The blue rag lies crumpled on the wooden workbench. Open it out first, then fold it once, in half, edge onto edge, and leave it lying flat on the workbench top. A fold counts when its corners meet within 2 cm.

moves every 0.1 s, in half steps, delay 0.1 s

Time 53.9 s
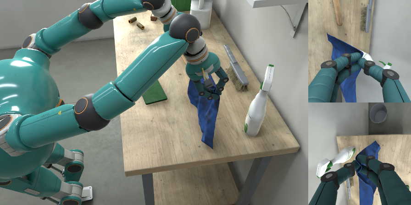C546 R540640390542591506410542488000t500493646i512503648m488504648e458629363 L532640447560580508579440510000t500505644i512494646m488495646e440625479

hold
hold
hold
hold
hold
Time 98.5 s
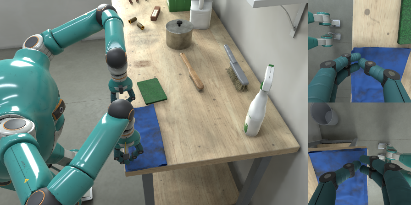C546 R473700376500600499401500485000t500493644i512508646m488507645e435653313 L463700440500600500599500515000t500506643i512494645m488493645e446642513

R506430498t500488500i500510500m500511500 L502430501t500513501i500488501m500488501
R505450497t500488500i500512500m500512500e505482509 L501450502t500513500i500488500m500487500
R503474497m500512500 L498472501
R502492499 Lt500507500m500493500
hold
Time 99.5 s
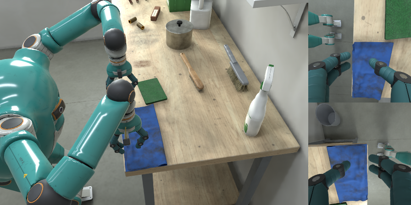C546 R475685376500600499401500485034t500474645i512525647m488525647e438649316 L465685440500600500599500515033t500525645i512475646m488475647e444635511

R556572531502500499500t500505500i500494500m500495500 L565568487t500496500i500504500m500505500
R551580530502500499500t500505500i500494500m500495500 L563580489i500504500m500505500
R544582525t500505500i500494500m500495500 L556584491499498498500t500496500i500504500m500505500
R531570516t500505500i500494500m500495500 L541572497t500496500i500504500m500505500
R519552509t500505500i500494500m500495500 L530552502499500498500t500496500i500504500m500505500
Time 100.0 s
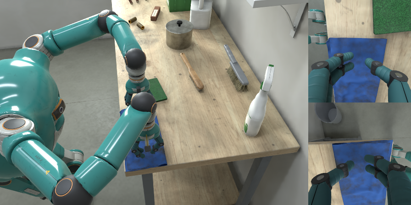C546 R489705384499600500401499485019t500481645i512516647m488518647e447657323 L481704437499600500599501515020t500519645i512481646m488482647e450647505

R522526511t500505500i500494500m500495500 L527526509t500496500i500504500m500505500
R529504515t500505500i500494500m500495500e518498522 L531502515t500496500i500504500m500505500
R523474515t500504500i500501500m500495500 L525472514t500496500i500504500m500505500e498482499
R510442508t500497500i500505500m500502500 L510442506t500501500i500501500m500498500
R500424500m500503500 L500422500
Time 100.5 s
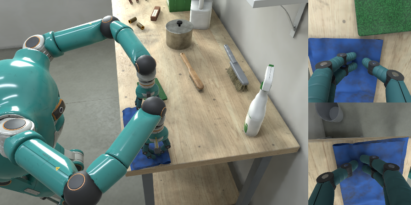C546 R495709387499600500401499485004t500489645i512509647m488511647e451659327 L489709439500600500599500515008t500513645i512486646m488489647e451650504

R497424497 L498424499t500505500i500497500m500494500
R498424499t500492500i500508500m500508500 L499426498t500508500i500493500m500492500
R498430501t500496500i500504500m500504500 L500432500t500504500i500496500m500496500
R498444501t500491500i500509500m500509500e498472509 L498446501t500508500i500492500m500492500
R500460500e499470511 L499462502
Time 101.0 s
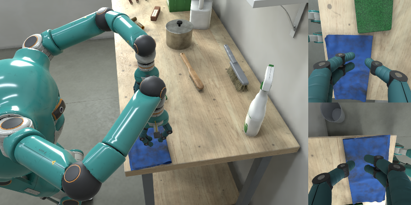C546 R495689387500600500401500485019t500481645i512518647m488518647e452652329 L489689439500600500599500515021t500519645i512482646m488482647e448640502

R500480500e497480505 L501480502
R501494502 L500492500
hold
R500500500
hold
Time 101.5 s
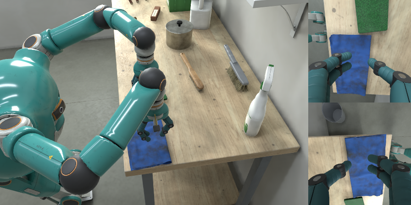C546 R495684387500600500401500485032t500475645i512524647m488524647e451648330 L488684440500600500599500515032t500525645i512476646m488476647e447638501

hold
hold
hold
hold
hold
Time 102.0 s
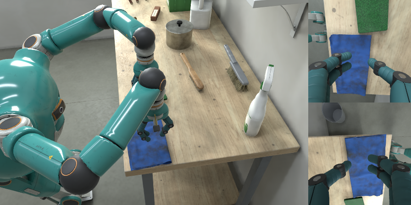C546 R495684387500600500401500485032t500475645i512524647m488524647e451648330 L488684440500600500599500515032t500525645i512476646m488476647e447638501

hold
hold
hold
hold
hold
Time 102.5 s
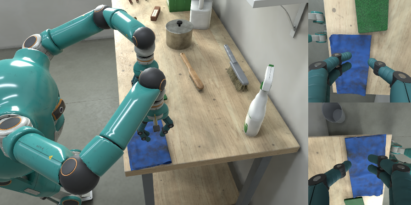C546 R495684387500600500401500485032t500475645i512524647m488524647e451648330 L488684440500600500599500515032t500525645i512476646m488476647e447638501

done
